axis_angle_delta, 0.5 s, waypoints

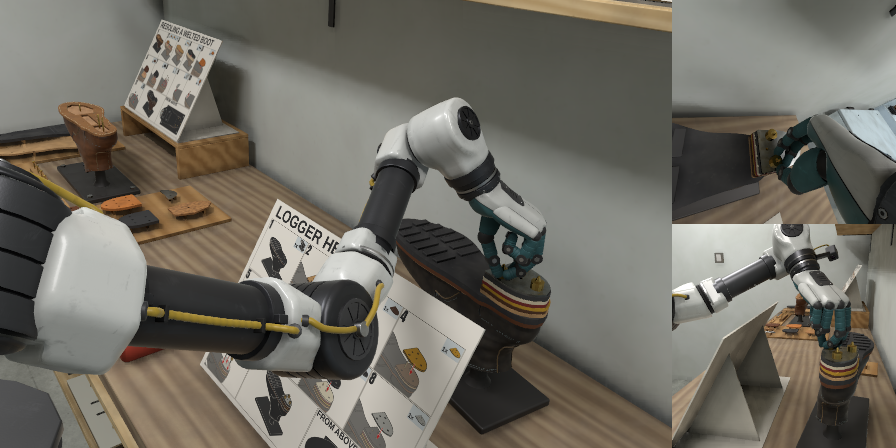R 493 -593 236, 0 0 -100, 1 -100 0, 2, tips 10 37 122, 24 59 125, 6 50 122, -10 43 56, -22 42 51. Base. Camera -269 -428 658, 89 9 -44, 12 -99 4

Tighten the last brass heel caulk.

position: 0.3 0.1 0.0; rotation: 0.00 0.00 -1.00 6.1; gripper: 0.0; thumb: 0.8 0.7 -0.2; index: -0.1 -0.6 -0.2; middle: 0.0 -0.1 -0.1; ring: 0.0 0.0 0.0; little: 0.0 0.0 0.0
base: 0.0 0.0 0.0
